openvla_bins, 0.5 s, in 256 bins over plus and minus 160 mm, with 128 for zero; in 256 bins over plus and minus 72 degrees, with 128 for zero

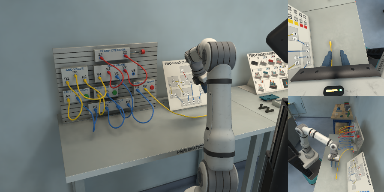R 336 -22 1244, 43 77 46, 30 36 -88, 27. Base. Camera 606, 0 -93 -37

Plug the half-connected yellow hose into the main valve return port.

151 130 123 127 144 135 64 128 128 128
